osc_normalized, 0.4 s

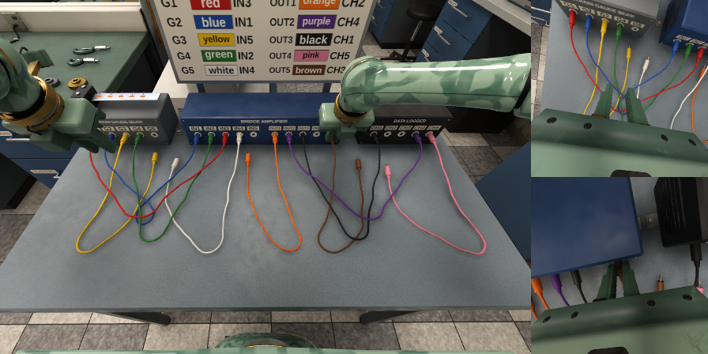R 600 -177 51, 35 0 -94, 1 -100 0, 12. L 465 319 153, 34 0 -94, 0 -100 0, 23. Base. Head 0 53. Camera 154 0 471, 60 0 -80, 0 -100 0

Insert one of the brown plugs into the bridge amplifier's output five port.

[-0.005, 0.001, -0.002, 0.000, -0.003, -0.004, 0.52, 0.000, 0.000, 0.000, 0.000, 0.000, 0.000, 0.59, 0.000, 0.000, 0.000, 0.000, 0.000]
